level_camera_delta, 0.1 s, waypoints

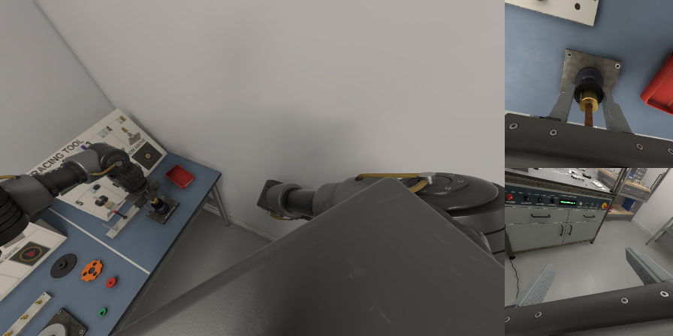R 402 655 -73, 39 36 -85, -67 -51 -53, 110. L -405 655 301, 0 100 0, 42 0 91, 43. Camera 733, 0 81 59, 100 0 0

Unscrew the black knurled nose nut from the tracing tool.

R500500500 L500501500500442500487
